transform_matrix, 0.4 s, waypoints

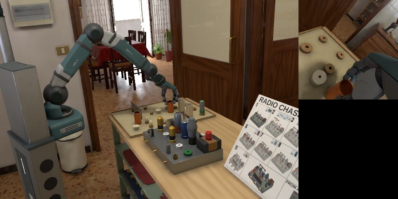R 637 -201 892, 0 0 -100, 94 -35 0, 33, tips 15 20 124, 21 69 125, 4 68 126. Base. Camera -461 -1239 1422, 64 70 -32, 72 -69 -8
matrix: 0.353 0.936 -0.004 0.637 0.936 -0.353 0.001 -0.201 0.000 -0.004 -1.000 0.892; gripper: 0.033; thumb: 0.015 0.020 0.124; index: 0.021 0.069 0.125; middle: 0.004 0.068 0.126
base: 0.000 0.000 0.000

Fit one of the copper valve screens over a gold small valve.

matrix: 0.352 0.936 -0.003 0.637 0.936 -0.352 0.002 -0.201 0.001 -0.004 -1.000 0.892; gripper: 0.031; index: 0.021 0.061 0.126; middle: 0.004 0.069 0.126
